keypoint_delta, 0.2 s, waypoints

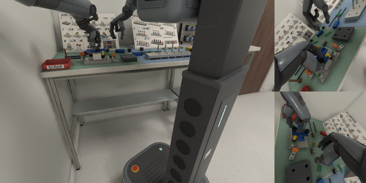R -118 116 915, 0 100 0, -92 0 39, 36, tips 17 20 124, 26 73 125, 6 73 125, -13 40 66. L -232 161 805, 1 100 -1, -19 -1 -98, 8, tips 17 -30 123, 25 -65 124, 6 -44 72, -13 -40 64. Base. Camera 1104, 0 48 88, 100 -1 0

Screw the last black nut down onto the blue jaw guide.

R500500500504500498496500502t500500500i500500500m500500500r500500500 L498500500494500511505500489t502487496i499513496m500500497r500500497 B500500500
